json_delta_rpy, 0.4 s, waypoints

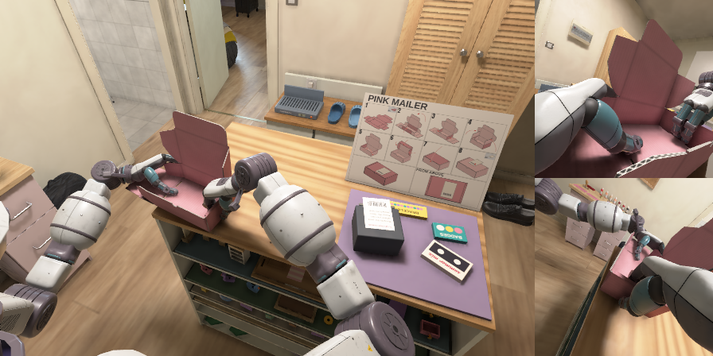R 645 38 915, 1 3 -100, 15 99 3, 4, tips 22 58 151, 29 81 153, 6 83 152. L 730 246 916, -1 -91 -42, -89 20 -41, 76, tips 36 -14 154, 29 -112 155, 6 -109 154. Base. Camera 126 -342 1649, 67 29 -68, 38 -93 -3

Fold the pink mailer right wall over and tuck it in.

{"right": {"position": {"x": 1.9, "y": 3.0, "z": -11.6}, "rotation": {"roll": -0.5, "pitch": 0.6, "yaw": 0.2}, "grip": 0.00, "thumb": {"thumb_x": 2.6, "thumb_y": 19.4, "thumb_z": -8.7}, "index": {"index_x": -0.1, "index_y": -10.5, "index_z": -2.8}, "middle": {"middle_x": 0.0, "middle_y": -0.9, "middle_z": -0.2}}, "left": {"position": {"x": 13.7, "y": 49.3, "z": 27.7}, "rotation": {"roll": -0.2, "pitch": 3.9, "yaw": -5.5}, "grip": 0.73, "thumb": {"thumb_x": -14.5, "thumb_y": 9.9, "thumb_z": -0.7}, "index": {"index_x": 0.8, "index_y": 0.3, "index_z": 0.3}, "middle": {"middle_x": 0.0, "middle_y": -2.0, "middle_z": 0.0}}}
